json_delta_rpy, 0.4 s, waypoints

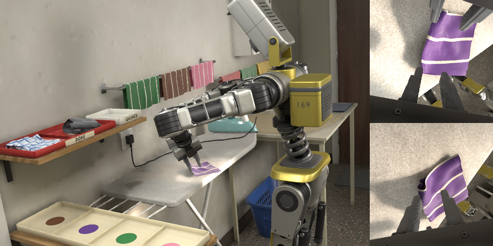R 457 44 932, -38 -9 -92, -64 -69 33, 33. L 390 110 927, -5 -39 -92, -61 -71 34, 30. Base. Camera -519 1482 1513, 55 -80 -24, -84 -54 -10

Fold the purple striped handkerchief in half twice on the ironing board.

{"right": {"position": {"x": -1.3, "y": -2.6, "z": 15.8}, "rotation": {"roll": 0.3, "pitch": -2.4, "yaw": -0.5}, "grip": 0.24}, "left": {"position": {"x": -3.9, "y": -1.9, "z": 10.4}, "rotation": {"roll": 2.7, "pitch": -10.3, "yaw": -6.8}}, "base": {"forward": 0.1, "left": 0.0, "turn_left": 0.0}}
